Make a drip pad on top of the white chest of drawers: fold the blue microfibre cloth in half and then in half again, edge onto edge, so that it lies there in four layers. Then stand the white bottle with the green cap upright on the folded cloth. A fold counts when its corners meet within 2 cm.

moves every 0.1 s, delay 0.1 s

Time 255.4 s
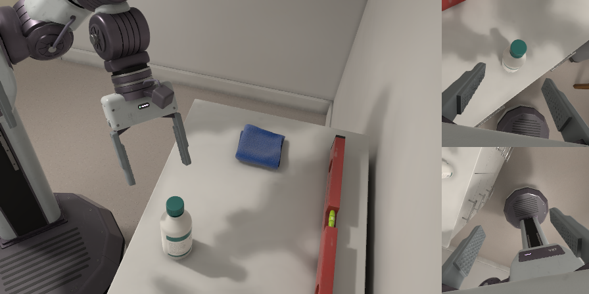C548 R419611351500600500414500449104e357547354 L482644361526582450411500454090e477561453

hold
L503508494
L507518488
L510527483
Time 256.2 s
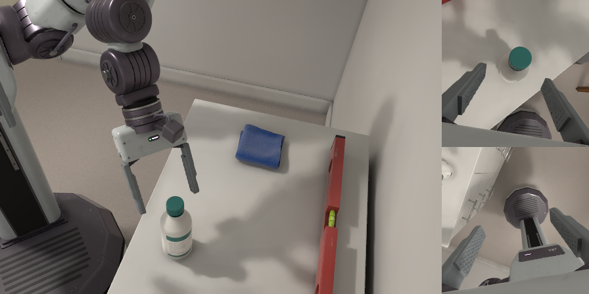C548 R418611351500600500414500449104e357547353 L486656353527582450411500454087e482565440

L508524485499500500494
L506520488
L504516490e509515486
L502509494e507512492
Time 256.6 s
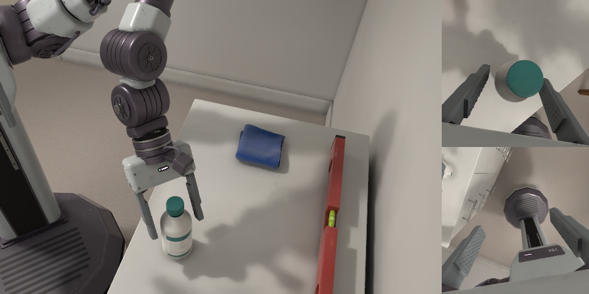C548 R418611351500600500414500449104e356547353 L490667347526582449411500454077e488573431

Le504508497
L499499500
hold
hold
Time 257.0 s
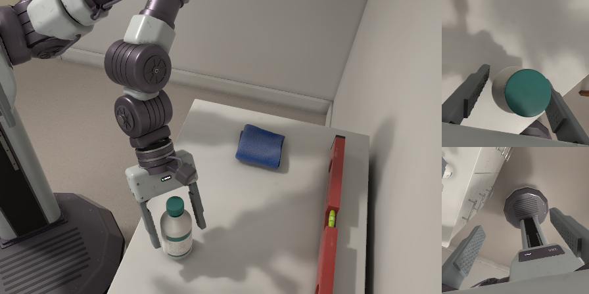C548 R418611351500600500414500449104e356547353 L491669345526582449411500454077e490575430

L498499500500500500460
L499499500500500500460
L499499501500500500460
L499499501500500500460
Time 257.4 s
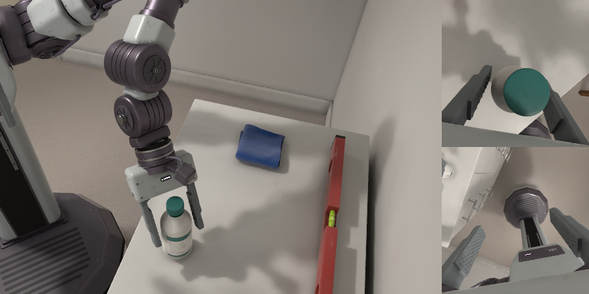C548 R418611351500600500414500449104e356547353 L491669345526582449411500454067e490575430

L498499501500500500460
L498499500500500500460
L498499500500500499490
L499499500500500499490
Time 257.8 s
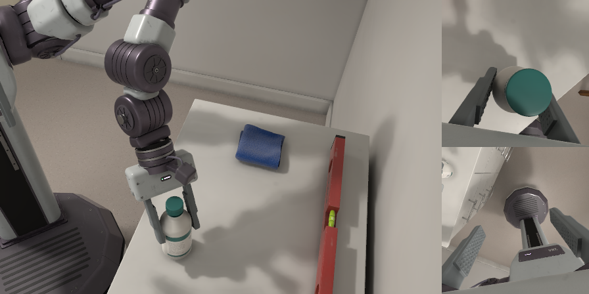C548 R418611351500600500414500449104e356547353 L491669345526582449411500454056e490575430

L499499500500500500490
hold
hold
hold
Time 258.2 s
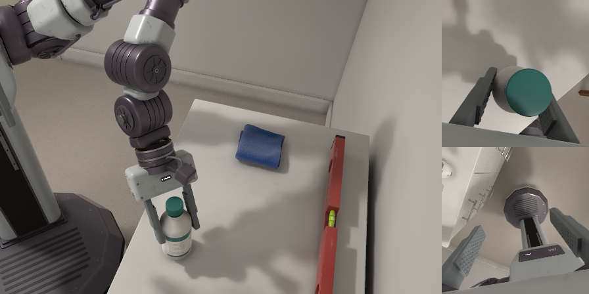C548 R418611351500600500414500449104e356547353 L491669345526582449411500454055e490575430

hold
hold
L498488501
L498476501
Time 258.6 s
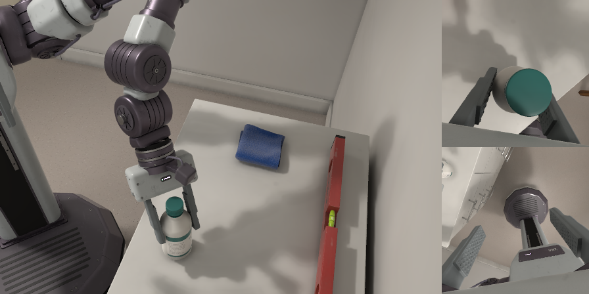C548 R418611351500600500414500449104e356547353 L491669345526582449411500454055e490575430

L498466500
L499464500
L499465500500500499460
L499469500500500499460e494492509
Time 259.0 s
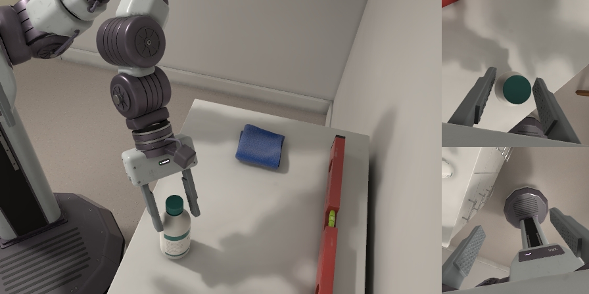C548 R418611351500600500414500449104e356547353 L491657345526582449411500454057e486570434

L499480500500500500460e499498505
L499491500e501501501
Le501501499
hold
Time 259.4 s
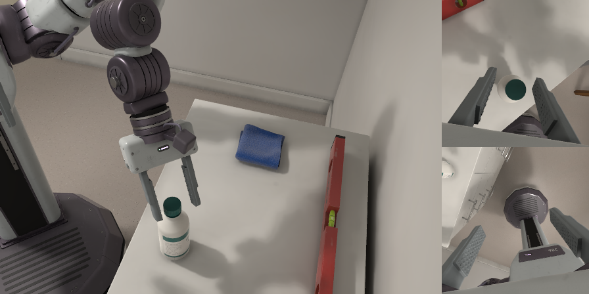C548 R418611351500600500414500449104e356547353 L491650345526582449411500454056e485568437

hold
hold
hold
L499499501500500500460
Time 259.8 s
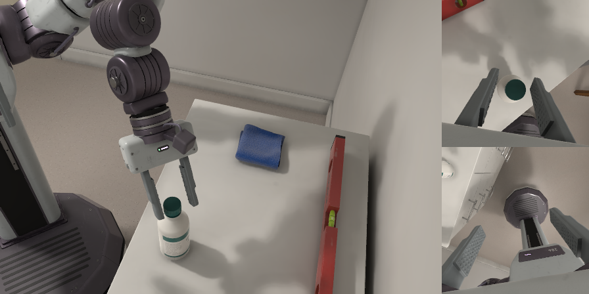C548 R418611351500600500414500449104e356547353 L491650345526582449411500454045e485568437

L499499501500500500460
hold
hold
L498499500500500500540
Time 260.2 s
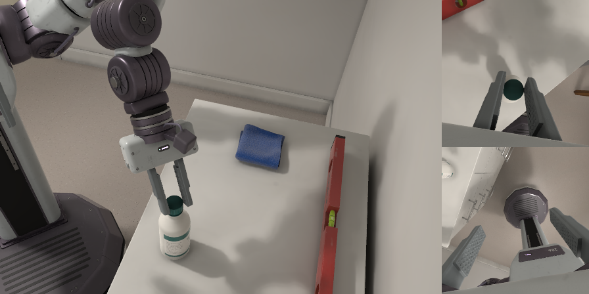C548 R418611351500600500414500449104e356547353 L491650345526582449411500454029e485568437

L498499500500500500540
L499499500500500500540
L499499501500500500540
L499499501500500500540
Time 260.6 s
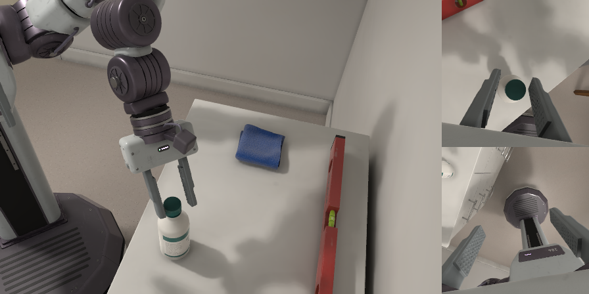C548 R418611351500600500414500449104e356547353 L491650345526582449411500454048e485568437

L498499501500500500533
hold
hold
hold
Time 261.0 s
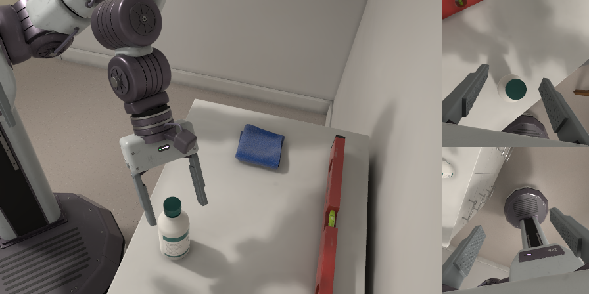C548 R418611351500600500414500449104e356547353 L491651346526582449411499454084e485568437

hold
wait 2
L498511499
L497523499500500499497
L496534499
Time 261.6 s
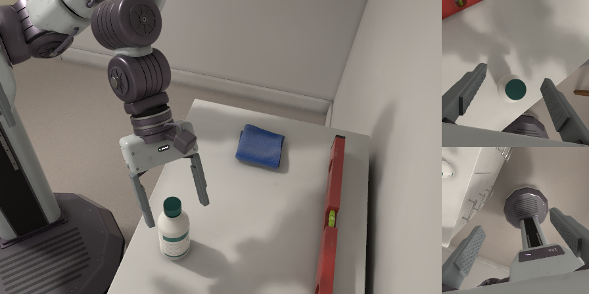C548 R418611351500600500414500449104e356547353 L491651345526582449411499454086e485568437

L497535499500500500492
L498533500
L498527501
L498516501
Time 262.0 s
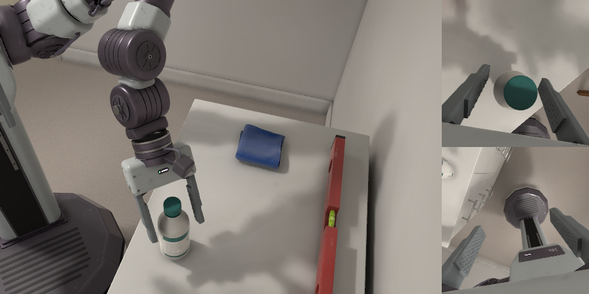C548 R418611351500600500414500449104e356547353 L490665345526582449411500454076e489574431

hold
hold
hold
L499499501500500500460
